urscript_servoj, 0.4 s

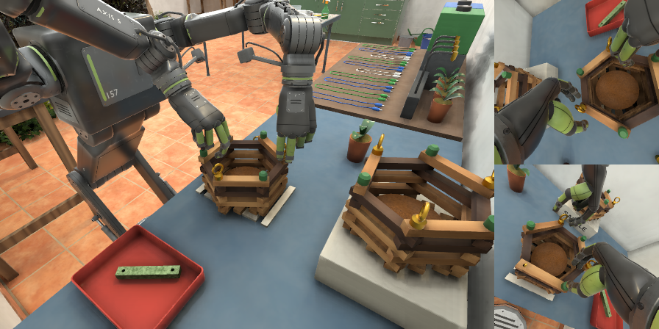R joints 134 14 -124 124 78 -60 110, 408 -25 148, -1 0 -100, 100 1 -1, 34, tips 15 23 124, 24 71 126, 7 72 126, -10 40 66, -21 39 60. L joints 104 21 -100 70 108 -73 -13, 545 70 150, -17 30 -94, -45 82 35, 50, tips 15 -14 124, 24 -79 125, 6 -79 125, -10 -40 66, -22 -39 60. Torso joints 391. Base. Camera 758 -379 482, -45 64 -62, 83 56 -3
servoj([2.3425, 0.2498, -2.1579, 2.1654, 1.3548, -1.0398, 1.9262]) # right
rq_move(166) # right
set_thumb([0.015, 0.023, 0.124]) # right
set_index([0.024, 0.071, 0.126]) # right
set_middle([0.007, 0.072, 0.126]) # right
set_ring([-0.010, 0.040, 0.066]) # right
set_little([-0.021, 0.039, 0.060]) # right
servoj([1.8087, 0.3582, -1.7432, 1.2299, 1.8807, -1.2825, -0.2283]) # left
rq_move(123) # left
set_thumb([0.015, -0.014, 0.124]) # left
set_index([0.024, -0.079, 0.125]) # left
set_middle([0.006, -0.079, 0.125]) # left
set_ring([-0.010, -0.040, 0.066]) # left
set_little([-0.022, -0.039, 0.060]) # left
set_torso([0.391])
set_base([0.000, 0.000, 0.0000])

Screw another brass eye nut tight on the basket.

servoj([2.3290, 0.2361, -2.1719, 2.1757, 1.3195, -1.0424, 1.9615]) # right
rq_move(162) # right
set_thumb([0.016, 0.022, 0.125]) # right
set_little([-0.021, 0.040, 0.060]) # right
servoj([1.9325, 0.3569, -1.9260, 1.3586, 1.7569, -1.2159, 0.7595]) # left
set_index([0.024, -0.080, 0.125]) # left
set_middle([0.006, -0.079, 0.126]) # left
set_little([-0.021, -0.039, 0.060]) # left
set_base([0.000, 0.000, -0.0002])
